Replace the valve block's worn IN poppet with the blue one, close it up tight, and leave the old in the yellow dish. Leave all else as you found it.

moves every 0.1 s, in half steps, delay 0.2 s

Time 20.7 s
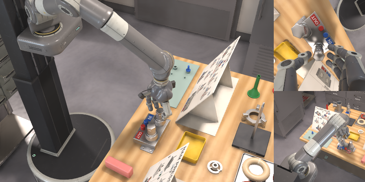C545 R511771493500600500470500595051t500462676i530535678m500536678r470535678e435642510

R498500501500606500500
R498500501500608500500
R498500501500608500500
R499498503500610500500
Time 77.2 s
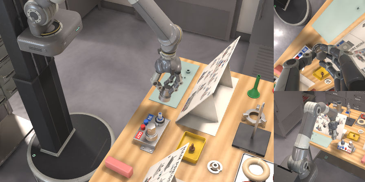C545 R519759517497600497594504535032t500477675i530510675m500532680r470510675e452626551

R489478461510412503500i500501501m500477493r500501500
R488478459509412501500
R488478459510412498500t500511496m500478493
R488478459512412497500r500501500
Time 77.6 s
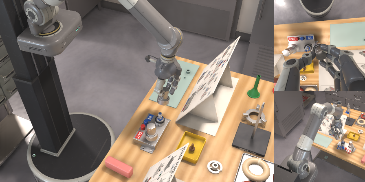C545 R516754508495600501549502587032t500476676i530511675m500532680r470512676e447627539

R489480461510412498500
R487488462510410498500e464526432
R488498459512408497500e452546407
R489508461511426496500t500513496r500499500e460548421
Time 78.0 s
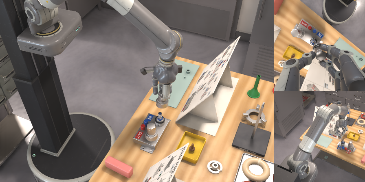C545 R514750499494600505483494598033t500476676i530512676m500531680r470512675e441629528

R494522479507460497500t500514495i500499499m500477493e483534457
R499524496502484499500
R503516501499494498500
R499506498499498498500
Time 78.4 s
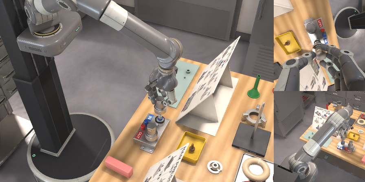C545 R512752492492599509435488575032t500476676i530512676m500531680r470512675e434638512

hold
hold
R501498504
hold
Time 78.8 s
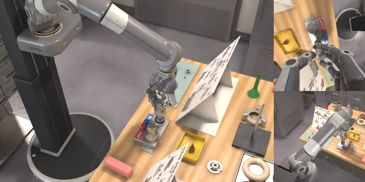C545 R512755491493599508433489573032t500476676i530511675m500531680r470512675e434639512

hold
hold
R500498500
hold
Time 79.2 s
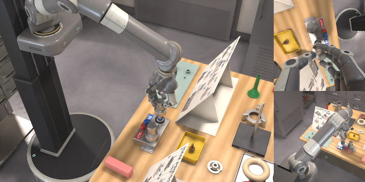C545 R512755492493599508433489573032t500476676i530511675m500531680r470512675e434639512

R500504500501500502500
R500516500503500503500
R500528500503500503500
R497534499
R498534501501500502500
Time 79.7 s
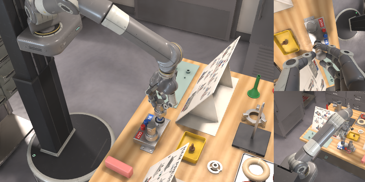C545 R512757492491599509433487573032t500476676i530511675m500531680r470512675e435641511

R499532503
R503526501t500513496i500500501
R500520500
R500514500
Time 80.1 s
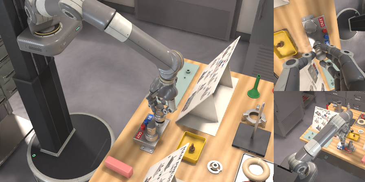C545 R512765492490599510433485573032t500476676i530511675m500531680r470512675e438646510

R498512501
R500510500t500512496m500479494
R500506500
Rt500511496i500501500m500481494r500501500
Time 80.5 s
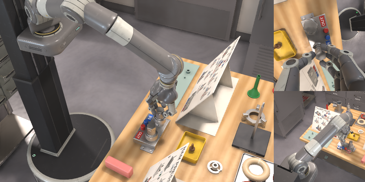C545 R512769492490599510433486573032t500475676i530511676m500531680r470512675e439648509

Rm500480494
Rm500479494
hold
Rt500512496m500478493
Rt500513496i500499500r500499500
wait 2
R496500501494538502500
R495500504489578504500e510472524
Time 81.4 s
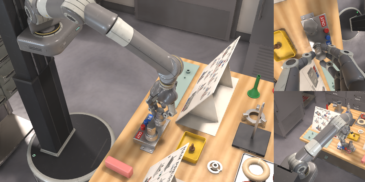C545 R512770492490599510433486573032t500475676i530511676m500531680r470512675e439649509

R493500505489592504500e516468535
R495500504488594503500
R495500504488596503500
R495502504490596502500t500513495i500501500m500481494r500501500
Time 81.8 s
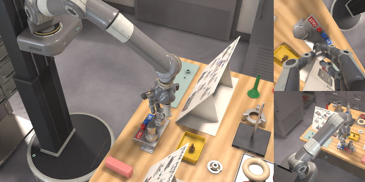C545 R511770492493599508474490596032t500474676i530511676m500529679r470512675e441644514

R497502503492598501500m500482495
R497500503492600501500m500483496
R497500503492600501500t500517494i500499500m500482495r500499500
R497502503493602498500t500519494m500481495
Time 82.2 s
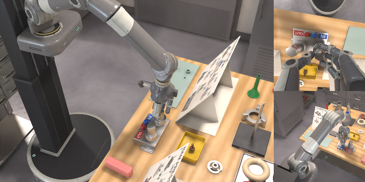C545 R511770492496600505547498588032t500473677i530511676m500528678r470512675e443639520

R498502505493604498500t500519493i500498499m500480495r500498499
R498502505496604500500
R500502504498606501500t500517494m500481496r500499500
R501502504499610503500
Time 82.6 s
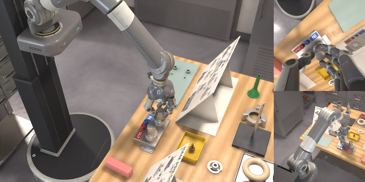C545 R511770492500600501596499529032t500473677i530511676m500529678r470511675e446635527

R501502504499610503500
R501502504501608502500t500516495i500501501m500481495r500501501
R501502504501608502500m500482495r500501500
R503502503501608502500t500515495i500502501
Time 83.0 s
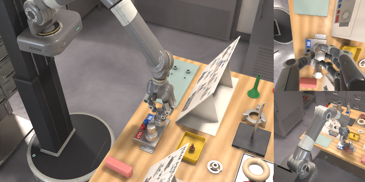C545 R510770493501600500585499448032t500473677i530510675m500529679r470511675e451634535

R503502501501610502500t500514495m500483496r500501500
R503502501500610500500t500513495r500502500
R503502501500608500500i500501500
R502502499502608499500m500482495
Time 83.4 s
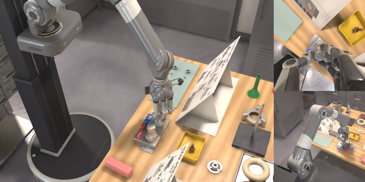C545 R511770493500600500517500401032t500474677i530511676m500529679r470511675e456635544

R502502499502610499500t500515495m500481495r500499500
R502502499500610500500t500516494i500499499
R502502499500608500500t500518494m500480495r500498500
R501502497502608499500
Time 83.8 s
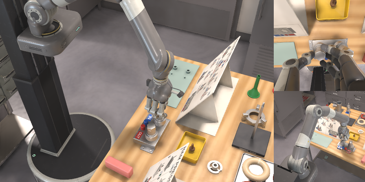C545 R511770493500600500437500422032t500473677i530512676m500529679r470513675e462638552

R499502498502608499500i500499500
R499502498500608500500
R499502498500610500500t500516494m500481495
R497502499500610500500
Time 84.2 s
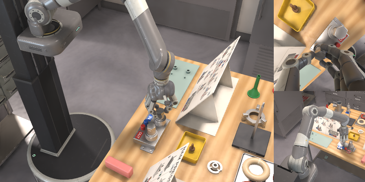C545 R512770493500600500400500495032t500474677i530511675m500529679r470511675e467644560

R497502499499610498500t500515495i500501500m500482495r500501500
R496502500499608498500
R496502500500604500500t500514495
R498502501500570500500
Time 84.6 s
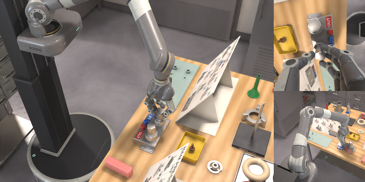C545 R512770492500600500431500572032t500474677i530511675m500529679r470511675e472652568

R498502501498528501500t500513495m500484496
Rt500505498m500493499
Rt500499500m500501500
R498502501500498500500t500498500i500502500m500502500r500502500
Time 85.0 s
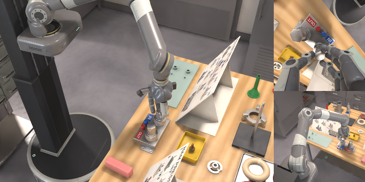C545 R511770492500600500477500597032t500473677i530511675m500529679r470512675e474657572

Rt500497500i500504500m500503500r500504500
Rt500497500i500505500m500504500r500505500
Rt500491499i500516501m500509499r500516501
R500500500t500490499i500519502r500518502
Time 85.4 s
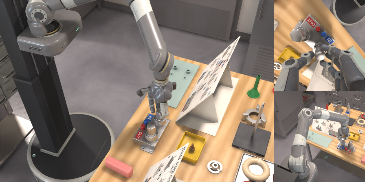C545 R511770492500600500477500597037t500471677i530513675m500531679r470513675e474657572

R500500500500488500500t500493499i500517502m500503499r500516502
R500500500500448500500t500497500i500510502m500498500r500510502
R500500500500408500500m500497500r500505501
R503500501500392500500t500501500i500502501
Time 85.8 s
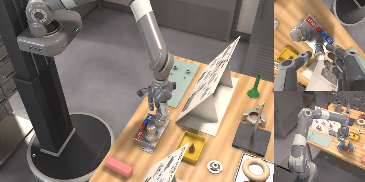C545 R511770493500600500473500596053t500462676i530530677m500539678r470530677e474657572

R503498501500390500500
R501498502500388500500i500501500
R501498502502388499500
R501500502502386499500
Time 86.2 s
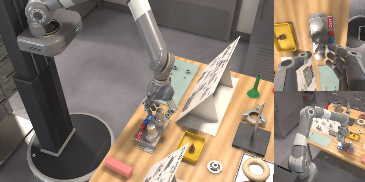C545 R511770493500600500413500549051t500462676i530535678m500536678r470535678e470649566

R498500501500384500500
R499500503500386500500
R499498503502386499500
R498498501502386499500
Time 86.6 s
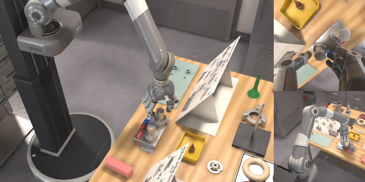C545 R511771493500600500407500463051t500462676i530535678m500536678r470535678e465642557

R498500501500386500500
R498500501500384500500
R498500501500386500500
R497498499502386499500
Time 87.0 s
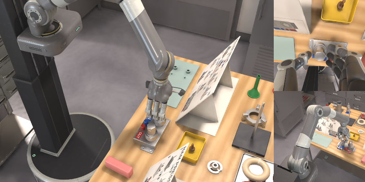C545 R511770493500600500470500405051t500462676i530535678m500536678r470535678e460637549

R497498499502386499500
R497500499500386500500
R497500499500384500500
R499500498500386500500
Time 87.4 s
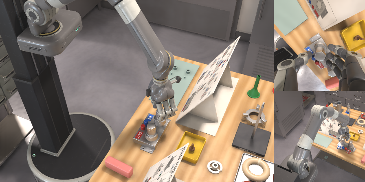C545 R511770493500600500556500417051t500462676i530535678m500536678r470535678e454635540

R499500498500386500500
R499500498501388502500
R499500498501390502500
R502500499500390500500
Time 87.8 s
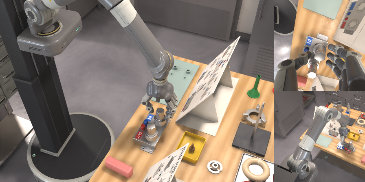C545 R511770493500600500600500493051t500462676i530535678m500536678r470535678e448634531

R501500497500392500500
R501500497500392500500
R502500499502390499500
R502500499502392499500
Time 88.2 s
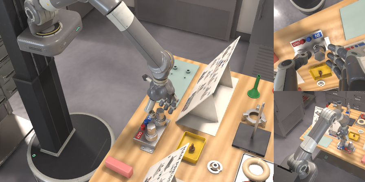C545 R511770492500600500571500571051t500462676i530535678m500536678r470535678e444636524

R502500499500396500500
R501500502500416500500t500508500i500492500m500492500r500492500
R501500502500458500500t500512500i500488500m500488500r500488500
R500500500t500512500i500488500m500487500r500488500
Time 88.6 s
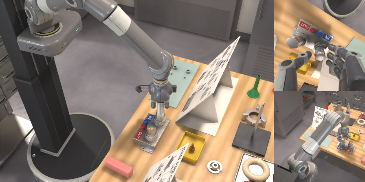C545 R511770492500600500495500600051t500462676i530535678m500536678r470535678e439638517

R500500500500500500500t500503499i500499499m500498499r500499499
Rt500508497i500499499m500496498r500499499
Rt500517493i500495497m500490496r500495497
Rt500524490i500490497m500486496r500490497
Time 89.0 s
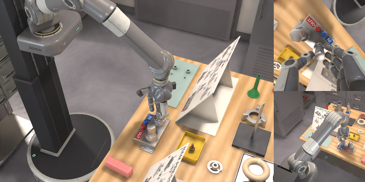C545 R511770492500600500476500597035t500471676i530524678m500529679r470524678e438638516

Rt500522491i500491497m500485496r500491497
Rt500523491i500491498m500481495r500492498
R500498504500520500500m500479495r500494499
R498498505500564500500m500479494
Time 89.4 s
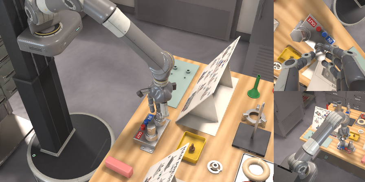C545 R511771492500600500476500597032t500475674i530518675m500530678r470518675e438639515

R498498505498596501500i500498500m500478494r500497500
R498498507498608501500t500522492i500498500m500477494
R498498507498612501500
R500498506500612500500
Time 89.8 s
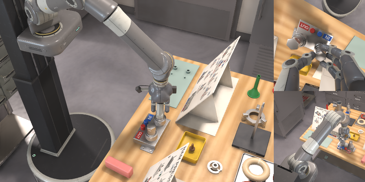C545 R511771492500600500518500598032t500476674i530512674m500531678r470512674e440638518

R500500506500612500500
R503500507498612501500t500519492i500501500m500477494
R505500507498612501500t500517494i500502501m500478494r500502501
R504500505498612501500t500516494i500503501
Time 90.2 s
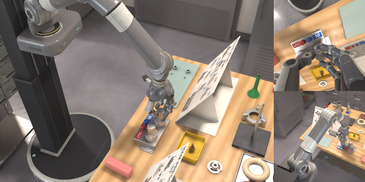C545 R510771492500600501586499551032t500476675i530511674m500531679r470511674e444635525

R504500505500614500500t500516494m500479495
R505500502500618500500t500515495m500480495r500502501
R505500502500618500500
R504500500501618502500
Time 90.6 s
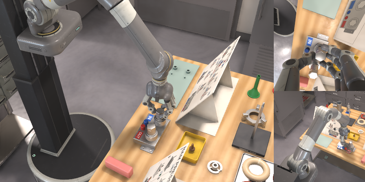C545 R510771493500600500595500467032t500476675i530513675m500531679r470513675e449634533

R504500500501618502500i500501501
R504500499498616501500t500514495m500481495
R504500499498616501500
R501500497500616500500i500501500r500501500
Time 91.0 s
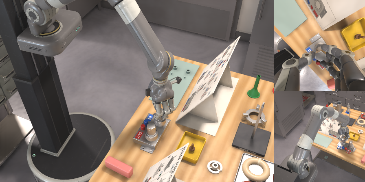C545 R511770494500600501532501405032t500475676i530514675m500531679r470514675e455635542

R501500497500616500500t500513495
R499500498500616500500m500482495
R499500498500616500500
R499500496500616500500
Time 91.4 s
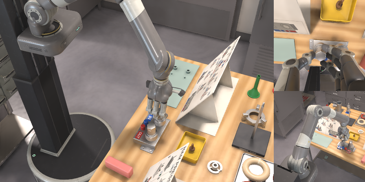C545 R511771494500600500446500416032t500475676i530515675m500531679r470514675e461639551

R497500497500614500500t500516495i500498500m500480495r500499500
R497500499500616500500
R496500500501616502500t500517494
R496502500501612502500t500516494
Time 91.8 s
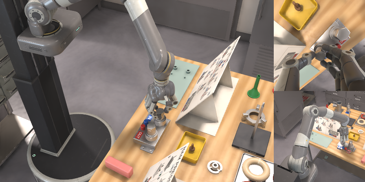C545 R512771493500600500401500489032t500475676i530515675m500530679r470515675e467644559

R496502500498610501500t500514495i500501500m500482495r500501500
R494502502498610501500t500513496i500502501m500484496
R494502502500610500500t500511496r500502501
R497502503500576500500m500483495
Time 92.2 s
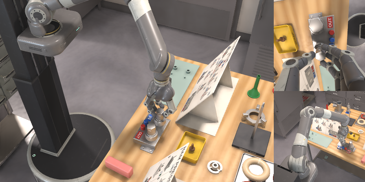C545 R512771492500600500429500570032t500475676i530514675m500530679r470514675e471652568

R497500503500530500500t500510496i500501500m500485496
Rt500505499m500493499
R499502503t500501500m500501500r500499499
Rt500499500i500501500m500502500r500501499
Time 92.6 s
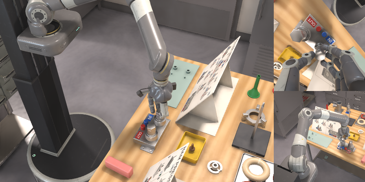C545 R511771492500600500477500597033t500474676i530515676m500530679r470516676e474657572

Rt500498500i500503500m500503500r500503500
Rt500497500i500504500m500504500r500505500
Rt500491499i500514501m500508499r500514501
Rt500488499i500516502m500506499r500516502
R500500500500492500500t500491499m500502499r500514502
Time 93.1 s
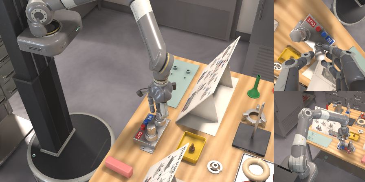C545 R511771492500600500477500597039t500471677i530518676m500533679r470518676e474657573

R500500500500452500500t500496500i500508501m500498500
R500498500500410500500
R500498500500392500500t500501500i500502500r500502500
R502498499500390500500
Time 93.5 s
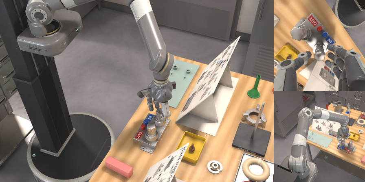C545 R511771493500600500461500592053t500461676i530533678m500538678r470533678e473655571

R503500501500390500500i500501500m500499499
R501500504500386500500
R499498503500384500500
R499498503500386500500
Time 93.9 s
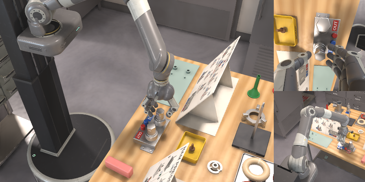C545 R512771493500600500405500532051t500462676i530535678m500536679r470535678e469647564

R499500503501386502500
R501500502501386502500
R498500501502386499500
R497498499502384499500
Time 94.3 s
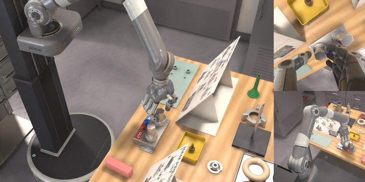C545 R511771493500600500416499445050t500462676i530535678m500535678r470535678e464641556

R497498499500386500500
R498500501500386500500
R498500501502386499500
R497498499502386499500
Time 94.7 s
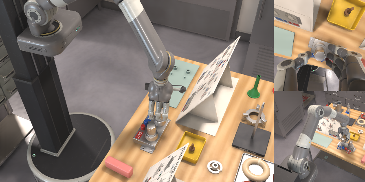C545 R511771493500600499490499400050t500462676i530535678m500535678r470535678e459637547

R497500499500386500500
R498500501500386500500
R500500500501386502500
R499500496501386502500
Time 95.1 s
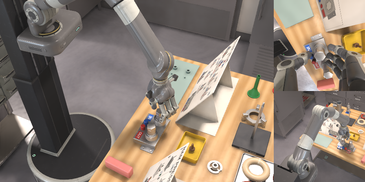C545 R511771493500600500572500430050t500462676i530535678m500535678r470535678e453635538

R499500496500388500500
R499500498502388499500
R500500500502390499500
R501500497500392500500
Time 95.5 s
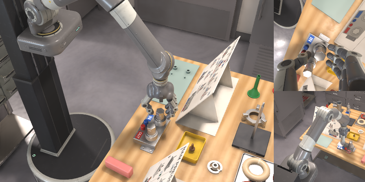C545 R510771493500600500599500512050t500462676i530535678m500535678r470535678e447635529

R501500497500392500500
R502500499500390500500
R502500499500392500500
R502500499500394500500
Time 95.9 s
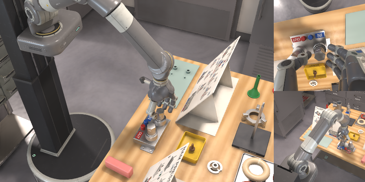C545 R511771492500600500556500583050t500462676i530535678m500535678r470535678e443636522

R503500501500412500500t500507500i500493500m500494500r500494500
R501500502500454500500t500512500i500488500m500489500r500489500
R500500500500488500500t500512500i500488500m500489500r500489500
Rt500505500i500498500m500498500r500498500
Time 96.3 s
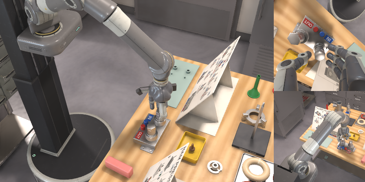C545 R511771492500600500481500598048t500463676i530534678m500534678r470534678e439639516

Rt500505498i500500499m500498499r500500499
Rt500514494i500496498m500492497r500496498
Rt500523490i500490496m500486495r500490496
Rt500521491m500486496r500491497
